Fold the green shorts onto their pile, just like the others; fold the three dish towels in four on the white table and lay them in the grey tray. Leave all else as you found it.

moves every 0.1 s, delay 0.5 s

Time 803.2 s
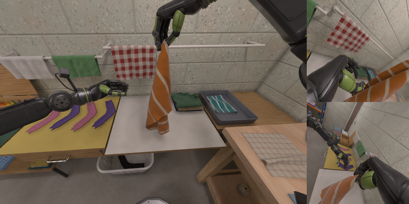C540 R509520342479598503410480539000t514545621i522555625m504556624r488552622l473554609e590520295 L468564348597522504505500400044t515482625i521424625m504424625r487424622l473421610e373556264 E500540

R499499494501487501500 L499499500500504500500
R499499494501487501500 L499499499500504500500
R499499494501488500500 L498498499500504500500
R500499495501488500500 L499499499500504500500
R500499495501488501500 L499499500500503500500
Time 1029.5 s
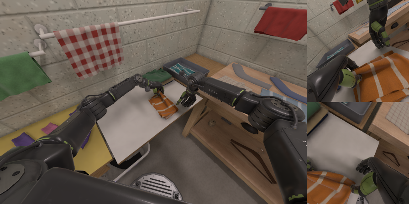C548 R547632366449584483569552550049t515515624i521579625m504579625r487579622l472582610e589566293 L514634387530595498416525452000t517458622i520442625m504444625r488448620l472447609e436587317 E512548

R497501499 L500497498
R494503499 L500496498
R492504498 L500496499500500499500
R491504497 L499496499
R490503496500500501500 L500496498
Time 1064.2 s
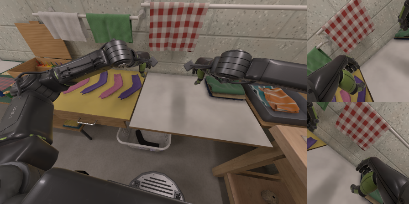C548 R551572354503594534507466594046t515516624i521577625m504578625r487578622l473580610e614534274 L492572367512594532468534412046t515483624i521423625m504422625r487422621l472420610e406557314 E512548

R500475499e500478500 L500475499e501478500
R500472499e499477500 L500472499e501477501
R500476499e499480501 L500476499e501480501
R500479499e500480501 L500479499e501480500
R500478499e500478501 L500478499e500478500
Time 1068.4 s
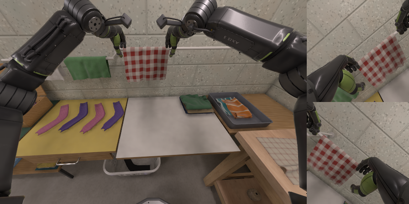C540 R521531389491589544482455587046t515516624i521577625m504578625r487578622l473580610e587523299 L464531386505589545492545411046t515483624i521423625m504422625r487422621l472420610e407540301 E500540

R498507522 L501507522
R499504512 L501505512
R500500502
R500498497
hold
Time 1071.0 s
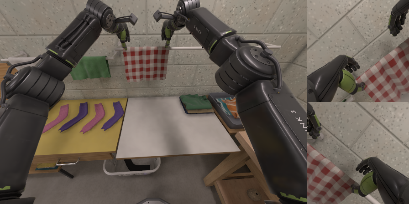C540 R518529415490589545481454587046t515516624i521577625m504578625r487578622l473580610e552525306 L465530408504588548493548413046t515483624i521423625m504422625r487422621l472420610e425537307 E500540

R500505498 L501504501
R501505498 L501504501
R500505498 L501504501
R500504498 L501504501
R500504498 L501504500
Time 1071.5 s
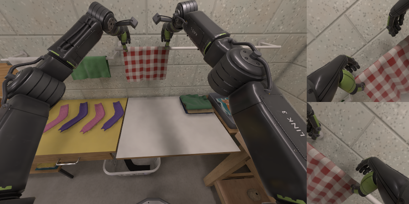C540 R517531417491589544482455587046t515516624i521577625m504578625r487578622l473580610e548527307 L465533410504588548492548413046t515483624i521423625m504422625r487422621l472420610e425538307 E500540

R501503498
hold
L501498499
hold
hold
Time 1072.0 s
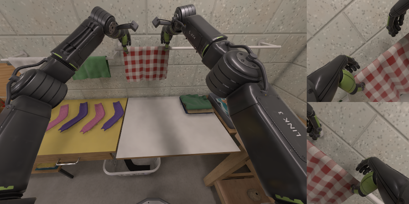C540 R517534418491589545482455587047t515516624i521577625m504578625r487578622l473580610e547528307 L465536411504588548492548413046t515483624i521423625m504422625r487422621l472420610e425539308 E500540

hold
hold
R501499496t500502500
L501498497
hold
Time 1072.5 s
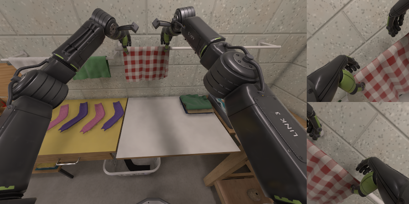C540 R517535419491589544482455587047t515515624i521577625m504578625r487578622l473580610e546528307 L465536412504588548492548413046t515483624i521423625m504422625r487422621l472420610e425539308 E500540

hold
Rt500503501 L500499498
hold
hold
Rt500504500
R502500496
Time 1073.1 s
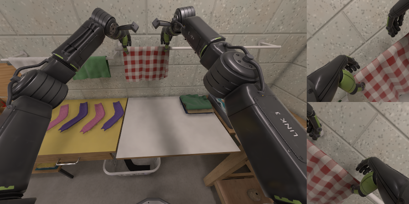C540 R517535419491589545482455587047t515515624i521577625m504578625r487578622l473580610e546528307 L466536411504588548492548413046t515483624i521423625m504422625r487422621l472420610e425539308 E500540

Rt500504499
hold
hold
hold
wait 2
R501500494500499501500t500505499i500498500m500498500r500497500 L501500499501499500500t500498500i500502500m500502500r500502500l500501500
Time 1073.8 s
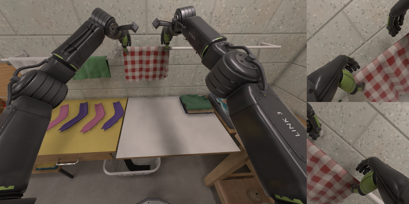C540 R517535419491589544482455587046t515516625i521577625m504578625r487578622l473580610e548528307 L465536411504588548492548413046t515483624i521423625m504422625r487422621l472420610e425539308 E500540

R502503490t500512499i500490500m500489500r500489500l500491500 L501500500t500490500i500511500m500511500r500511500l500510500
R505505489t500512500i500489500m500488500r500488500l500490500 L501500500t500489500i500512500m500512500r500512500l500511500
R504505490t500509500i500489500m500489500r500493500l500491499 Lt500489500i500510500m500511500r500511500l501511500
R502502492t500502500i500499500m500500499r500496500l500494499 Lt500497500i500501500m500501500
Rt500501500i500497500m500497500r500497500 Lt500499500i500502500m500502500
Rt500501500m500499500r500494500l500493500 Lt500499500r500505500l500506500
Rt500505499i500496499m500497500 Lt500494498i500505499m500503499r500505500
Rt500504500i500494500m500495500r500494500 Lt501492498i500505499m500503499r500505500l500505500
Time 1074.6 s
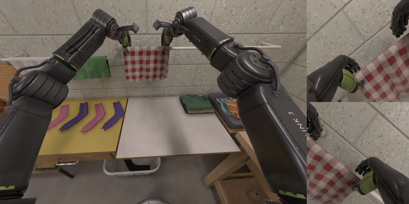C540 R518536416490589545481454587028t515526624i521569625m504569625r487569622l473573610e558529308 L465537412504587549493549413029t515476624i521432625m504431625r487431621l472428610e425540308 E500540

Rr500494500l500496500 Li500505499m500503499
Rt500502501i500494500m500496501r500494499l500496500
Rt500504500i500497499m500494500r500493499l500496500
Rt500506500m500493499r500497499l500496500 Lt500494499i499505499m500502500r500502500l500501500
Rt500508500m500492499l500496500
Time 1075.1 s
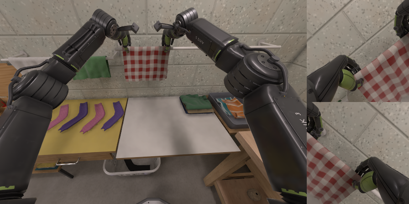C540 R518536415490589544481454587020t515530624i521565625m504564625r487562622l473563609e561529308 L465537412504587549493549413019t515470624i521436625m504436625r487439621l473438610e425540308 E500540

Rt500507498i500494499m500496498r501496498 Lr500503500
Rt501512496i500490498m501493497l500497500 Lt500493498i500506498m500503499l500501500
Rt501514496i500489498m501492497
Lr501503499l500501500
Ri499489497
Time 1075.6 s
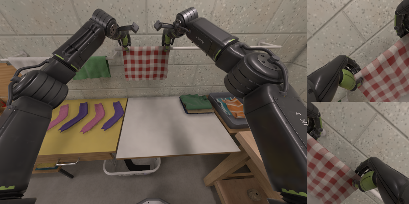C540 R518536415490589545481454587017t515531625i521564626m504561627r487559623l473558609e561529307 L465536412504587549493549413017t516469624i521437625m504438625r487440622l473440610e425540308 E500540

hold
hold
R501501497
R501500496 L500498497
R501499495 L500496496
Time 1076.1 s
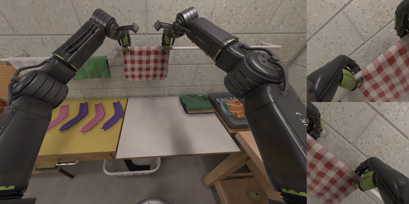C540 R518536415489589545481454587016t516531626i522563627m504561627r487559623l473553609e561529307 L465536412504587549493549413016t515469624i521437625m504438625r487441623l473441610e425540308 E500540

R501498495
R501497494 L500495495i500506499
R501496494m500492497 L500494495r500503499
R501495494t500514496l500499500 L501495495
R502497495 L501497496m500501500
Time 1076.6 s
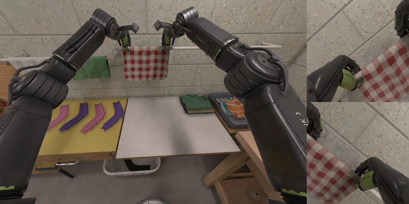C540 R518536415489589545481454587016t516531626i521563627m504561627r487558623l473553609e561529307 L465536412504587549493549413016t515469624i521437625m504438625r488441623l473442610e425539307 E500540

R502500497 L500498498i500502499m500501500r500501500l500501500
R501501499 L500498499t500499500
R501500498 L501497498t500499500m500501500r500501500
R501498496 L501495497
R502498496 L500495496i500501500
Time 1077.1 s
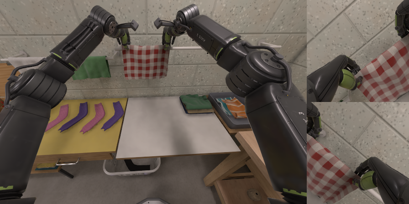C540 R518534414490589545481454587006t516537625i521558626m504558627r488556621l473553609e561528307 L465534411504587549493549413007t515463622i521442625m504441624r488444622l473442610e425539308 E500540

R502497496i500496499 L500496496t500499500l500501500
R501497496 L500496496m500501500r500501500
R501496496i500496499 L500496497
R501496496t500506498 L500496497t500499500i500501500
R501496496 L501496497m500501500r500501500l500501500
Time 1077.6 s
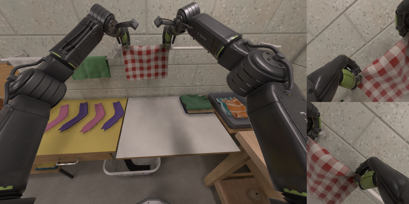C540 R518533413490589544481454587002t516540624i521556625m504557626r488555621l473552609e562527307 L465534410504587549493549413004t515461622i521443624m504442624r488445622l473443610e425538307 E500540

L501496497t500499500
Lt500498500i500502500
Lm500501500r500501500
Ll500501500
Lt500498499i500502499m500501500r500501500l500502500
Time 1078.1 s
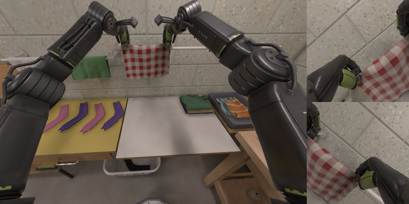C540 R518532412490589544481455587000t516540623i521555625m504555625r488555621l473552609e562527307 L465532409504587549493549413002t515461622i521444624m504443624r488446622l473444610e424538307 E500540

Li500503499m500501500r500501500
Lt500497499r500501500
Lm500501500
hold
hold
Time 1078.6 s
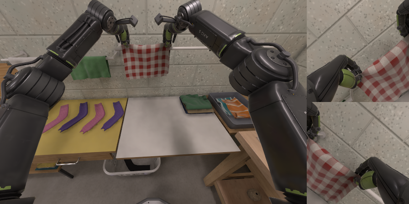C540 R518531412490589544481454587000t516540623i521555625m504555625r488555621l473552609e562526307 L465531409504587549493549413000t516460623i521445624m504444624r488447622l472445610e424537307 E500540

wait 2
R501493493499500500500t500508498i500495499m500497499 L500494493499500500500t500495499i499503499m500501500
R501488488499500499500t501513495i499492497m501495498r500499500 L501488488498500501500t501490497i499506498m500503499
R502485484499500499500t501514495l500499500 L501484485498501501500t501489496i499507498r500501500
R502486483498500499500t501515494i499491496m501494497 L501486484497501500500t501489496i500508498m500503499l500501500
R503487483i500491497r500499500 L501488484497501500500i500509497
R502490482498500500500 L501489484497501501500t501488496r500501500l500502500
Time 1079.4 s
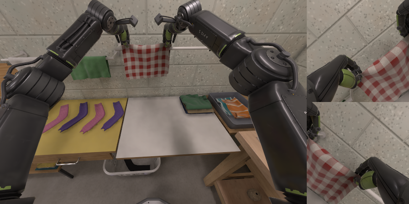C540 R518531412490589544481454587000t516540623i521555625m504555625r488555621l473552609e562526307 L465531409504587549493549413000t516460622i521445624m504445624r488448622l472446610e424537307 E500540

R503494481497500499500 L501493483497501501500i499509497m500503499r500502500
R503497480496500499500r500499500 L502496481496501500500
R503499478497500499500 L503498479496501500500t501488495
R504500476497501500500 L504499477496501500500i499510496m501503499r500501500l500501500
R506502475496501499500r500499500 L505501475495502501500t501487495
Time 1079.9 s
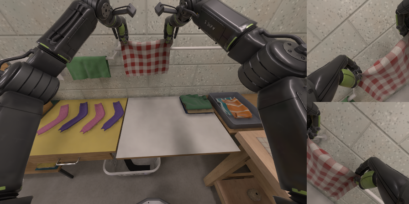C540 R519525406491590542480457588000t516541623i521555625m504555626r488554621l473552609e566522305 L465525402504589545492545411000t516459623i521445625m504447624r488449622l472447610e423534306 E500540

R506503474496500499500 L506502475495502501500e493498496
R506504474496500499500 L506502475495502501500e493497496
R507505474495501499500r500499499 L507503475495502501500
R507505474495501499500 L508504475495502500500
R507507475495500499500 L508505476495501500500
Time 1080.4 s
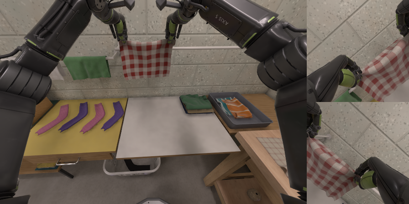C540 R520524395492592537481462590000t516541624i521555625m504555625r488553621l473551609e575520301 L466524392504592539490539409000t516458623i521445625m504448624r488451622l472449610e420533304 E500540

R507508477495500499500 L507506478495501501500
R506509478495500499500 L506508480495501501500
R506512480495501499500 L506512481494501501500
R506516480495501499500 L506515481494501501500
R506519481494500499500 L507518482495500501500
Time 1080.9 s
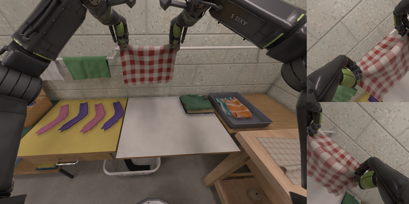C540 R524527382494595530481469593000t516541624i521555625m504555625r488551620l473551609e584519298 L470526379504595531486531406000t516458623i521445625m504448624r488452622l472449610e415532303 E500540

R506521482494500499500 L507521482495500500500
R506522483495501499500 L507523483494501501500
R506523483495501499500 L506522484495501501500
R507523483495500499500 L506522484495500501500e496507500
R507523484495500499500 L506522485495500501500
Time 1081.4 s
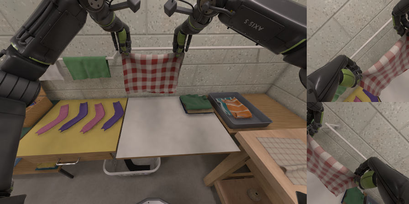C540 R527534370496597522482478596000t516541624i521555625m504555625r488551620l473551609e592520294 L473532369503598521484521404000t516458623i521445625m504448624r488452622l472449610e414534302 E500540

R506521485495501499500 L507521486495501501500
R506521485495501499500 L507521487496501501500
R506521486496500500500 L506521487496501500500
R506522487496500500500 L506521487496501500500
R506522487496501499500 L506520488496500501500
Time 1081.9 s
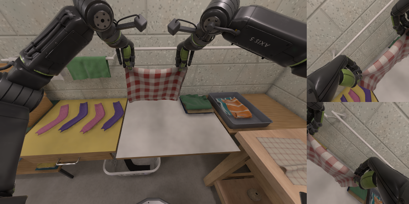C540 R531546361498599513482487598000t516541624i521555625m504555625r488551620l473551609e598524292 L477544360502599512483512402000t516458623i521445625m504448624r488452622l472449610e411539303 E500540

R505521487496501499500 L506521489496500501500
R505520488496500499500e507505496 L506520489496501501500
R505520488496500499500 L505520489496501500500
R505519488496500499500 L505519489496500500500
R505519488496500500500 L505518489497500501500
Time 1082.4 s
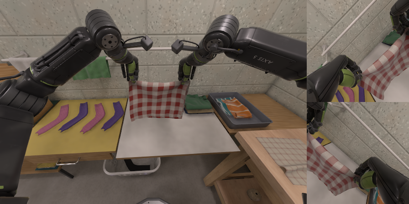C540 R534559354499600505483495598000t516541624i521555625m504555625r488551620l473551609e604529290 L480557353501600505482505402000t516458623i521445625m504448624r488452622l472449610e411544304 E500540

R505517489497500500500 L505517489497500501500
R505517489497500499500 L505517488497500501500
R504516489497500499500 L504516489497500500500
R504516489497500499500 L504514490497500500500
R503515490497500500500 L503514490497500500500e500504500
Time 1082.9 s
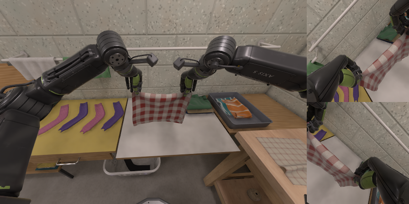C540 R537570347501600497484503599000t516541624i521555625m504555625r488551620l473551609e608533288 L483568347500600497481497402000t516458623i521445625m504448624r488452622l472449610e411550304 E500540

R503514490497500500500 L503513490498500501500
R503512490 L503512491498500501500
R503510491498500499500 L503510491498500500500
R501506495 L501506494
hold
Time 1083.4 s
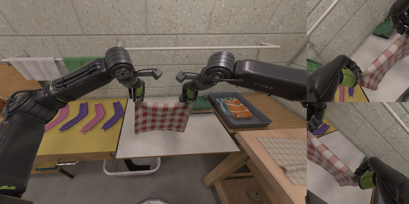C540 R540580342502600492484508598000t516541624i521555625m504555625r488551620l473551609e611537287 L486577342498600492481491402000t516458623i521445625m504448624r488452622l472449610e412554305 E500540

R499499499 L499499499
Rm500494498
hold
hold
R498498499l500499500
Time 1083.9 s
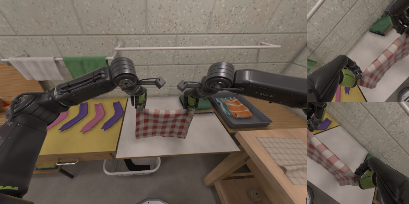C540 R541586338502599488484513598000t516541624i521555625m504555625r488551620l473551609e613540285 L488583338498599488481488402000t516458623i521445625m504448624r488452622l472449610e412556305 E500540

R498498500 L499499499
R498498500
hold
R499499499 L499499499
hold
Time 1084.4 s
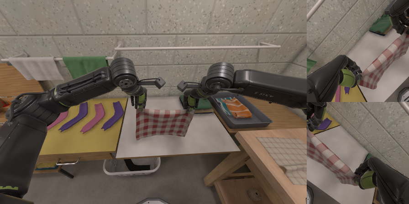C540 R541586338502599488484513598000t516541624i521555625m504554626r488551620l473551609e613540285 L488583338498599488482488402000t516458623i521445625m504448624r488452622l472449610e412556305 E500540

L499499499
hold
hold
hold
hold
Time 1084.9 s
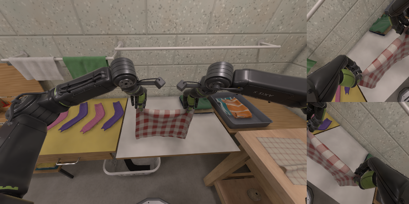C540 R541586338502599488484513598000t516541624i521555625m504554626r488551620l473551609e613539286 L487583338498599488482488402000t516458623i521445625m504448624r488452622l472449610e412556305 E500540

hold
hold
hold
hold
hold
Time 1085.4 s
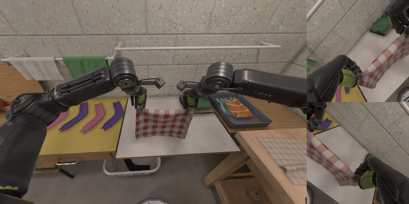C540 R541586338502599488484513598000t516541624i521555625m504554626r488551620l473551609e613539286 L487583338498599488482488402000t516458623i521445625m504448624r488452622l472449610e412556305 E500540

hold
hold
hold
hold
hold
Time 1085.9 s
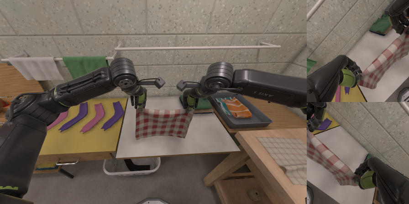C540 R541586338502599488484513598000t516541624i521555625m504554626r488551620l473551609e613539286 L487583338498599488482488402000t516458623i521445625m504448624r488452622l472449610e412556305 E500540

R501501486502500501500 L498500487501500500500
R501503476503501501500 L497503477502500500500
R501507480503501501500 L498507481503500499500
R500513497503500500500e503503498 L499512497
R499527528502500500500 L499527528502500500500
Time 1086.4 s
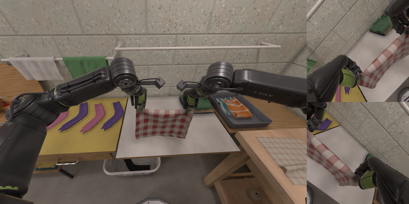C540 R541586338502599488484513598000t516541624i521555625m504554626r488551620l473551609e613539286 L487583338498599488482488402000t516458623i521445625m504448624r488452622l472449610e412556305 E500540

R498540556502500501500 L499541556502500500500
R499553568502500501500 L498554569502500499500
R500559569503500500500 L498561569503500499500e513527502
R500561560504500500500 L499562560504501499500e518526503
R499560552504500501500 L499561552504500499500e522526503
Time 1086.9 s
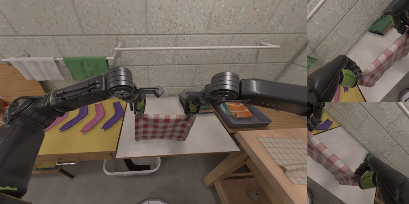C540 R542590333501600492484508598000t516541624i521555625m504554626r488551620l473551609e616541283 L487587333498600491481491402000t516458623i521445625m504448624r488452622l472449610e409559305 E500540

R499553544504500501500 L499555544504500499500
R500545538504500500500 L499548538505500500500
R500534530505500500500 L498537530505500500500
R499525524 L499528523504500499500
R499515516504501501500 L499519516504500499500
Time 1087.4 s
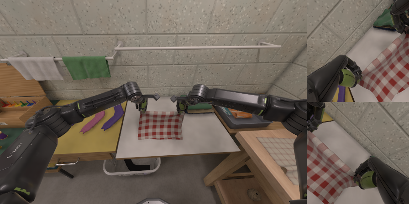C540 R541617365500600495484505599000t516541624i521555625m504554626r488551620l473550609e604554295 L487615364499600494481494402000t516458623i521445625m504448624r488452622l472450610e415572304 E500540

R500507510504500501500 L500512510
R500502504 L500505505502500499500
L500501501
R499499499501501500500 L499499499501500500500
hold
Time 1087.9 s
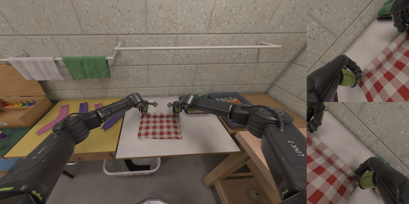C540 R541640384500600500484500599000t516541624i521555625m504554626r488551620l473550609e591567303 L486639384500600500481500402000t516458623i521445625m504448624r488452622l472450610e427582305 E500540

hold
R500501500 L500500500501499500500
R500503501499499499500 L500502501
R499503502 L500502502
R499501503 L500501503t501488495
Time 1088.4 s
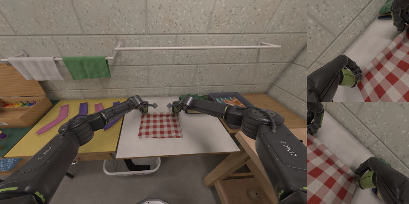C540 R541643388499600504484496599000t516541624i521555625m504554626r488551620l473550609e589570304 L486643387501600503481503402000t516458623i521445625m504448624r488452622l472450610e429584305 E500540

R499500503t500509496i499495497m500498498r500503501l499503501 L500499503t501493497i499506497m500500499r500497500l500497500
R499498503t499500499i500501499m500503499r500507501l499508500 L500498503t500502500i500499499m500495500r500493500l499492500
R498498504t499487501i500511500m500512500r500511501l499516501 L500498504t499514501i500489500m500488500r500482500l498483500
R498498505t499490501i500507500m500507500l500507500 L500499505t500511502i500493500m500491501r500490500l500492500
R498499505t499485501i500512500m500511500r500509500l500512500 L501499505t500514501i500489500m500488501r500491500l501491500
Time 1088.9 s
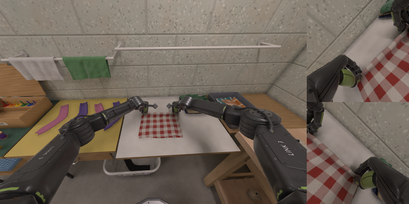C540 R541644389500600503484497599000t516541624i521555625m504554626r488551620l473550609e587570304 L487644388500600504482504402000t516458623i521445625m504448624r488452622l472450610e430584305 E500540

R499498506t500494500i500505500m500505500r500507500l501507499 L501498506t500507501i500495501m500494501r500494500l501494500
R498497507500501500500t500495500i500505500m500505500r500506500l500508499 L500497507t500505500i500495500m500495500r500493500l501492500
R499496508t500498500r500504500 L500497508
R499496508500501500500l500502500 L500496508t500501500
R499495507501501500500t500498500m500501500 L501494507t500502500i500499500m500499500r500499500
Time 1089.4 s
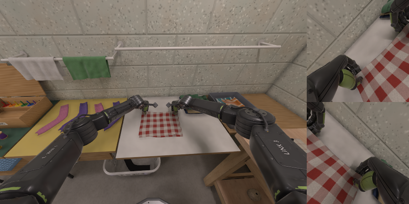C540 R541644391500600503484497599015t515533624i521562625m504563625r488561621l472563610e585571305 L487644391500600504482504402015t515468624i521437625m504438625r488438622l471436610e433584306 E500540

R499491505501501500500r500501500 L500491505t500501500
R499486503500501500500i500501500m500501500r500501500l500501500 L500487503t500501500i500499500m500499500r500499500l500499500
R499481502500501500500m500501500 L499482502t500501500
R499477500500502500500t500497500i500503500m500503500r500503500l500503500 L499478500t500503500i500497500m500497500r500497500l500497500
R500473493500504500500 L499474495500501500500e490487502
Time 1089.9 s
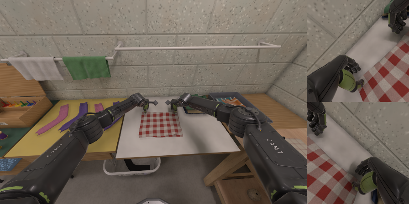C540 R540643396500600503485497599029t515525624i521569625m504569625r488569621l472572609e580571307 L487643396500600504482504402029t515475624i521431625m504431625r488430622l473428610e439582307 E500540

R500471485500505500500t500494500i500506500m500506500r500506500l500506500 L500471488500502500500t500506500i500494500m500494500r500494500l500494499
R500468475500507500500t500495500m500505500 L499468480500503500500t500505500
R500467469500509500500 L499467475500504500500l500496500
R500478478500506499500 L499478482
R500492491 L499491493
